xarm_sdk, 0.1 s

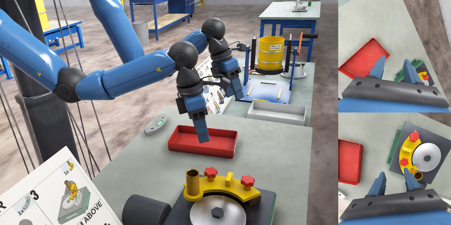R 587 125 225, 16 10 -98, 73 -68 4, 50. L 546 365 243, 31 10 -95, 86 -45 23, 50. Base. Camera 1014 -440 657, -62 64 -46, 74 67 -7
right.set_servo_cartesian([587.5, 124.8, 225.2, 177.4, -10.6, 47.6])
right.set_gripper_position(450)
left.set_servo_cartesian([545.9, 365.1, 242.9, 166.2, -13.2, 65.5])
left.set_gripper_position(452)
base.move(0.0, 0.0, 0.0)

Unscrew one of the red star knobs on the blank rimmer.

right.set_servo_cartesian([586.6, 126.5, 225.5, 177.3, -10.5, 47.6])
left.set_servo_cartesian([545.1, 366.7, 242.8, 166.1, -13.2, 65.5])
base.move(14.0, -14.6, -0.3)
